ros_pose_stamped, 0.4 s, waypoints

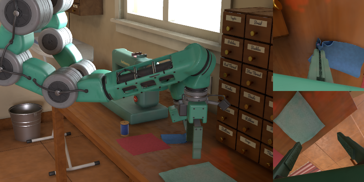R 456 -307 170, 0 0 -100, 0 -100 0, 104. L 520 119 11, 26 2 -96, -96 -3 -26, 2. Base. Camera 266 -1377 659, 3 96 -29, 100 -3 0
right_pose: {position: {x: 0.4564, y: -0.3067, z: 0.1702}, orientation: {x: -1.000, y: 0.000, z: 0.000, w: 0.000}}
right_gripper: {position: 0.1040}
left_pose: {position: {x: 0.5204, y: 0.1187, z: 0.0109}, orientation: {x: -0.711, y: 0.691, z: -0.087, w: 0.100}}
left_gripper: {position: 0.0021}
base: {forward: 0.0000, left: 0.0000, turn_left: 0.000}

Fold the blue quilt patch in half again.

right_pose: {position: {x: 0.4561, y: -0.3066, z: 0.1699}, orientation: {x: -1.000, y: 0.000, z: 0.000, w: 0.000}}
left_pose: {position: {x: 0.5127, y: 0.1185, z: 0.0278}, orientation: {x: -0.695, y: 0.662, z: -0.187, w: 0.209}}
left_gripper: {position: 0.0000}
